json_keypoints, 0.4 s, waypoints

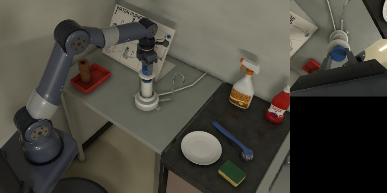R 542 -263 223, 1 -1 -100, -64 -77 0, 45. Camera -407 -650 1109, 64 27 -72, 39 -92 1
{"arm": {"points": [540.7, -262.0, 342.5, 562.9, -238.1, 222.6, 521.3, -287.8, 222.5]}}

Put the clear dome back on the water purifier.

{"arm": {"points": [540.3, -261.8, 337.6, 559.5, -241.6, 217.7, 523.9, -284.0, 217.6]}}
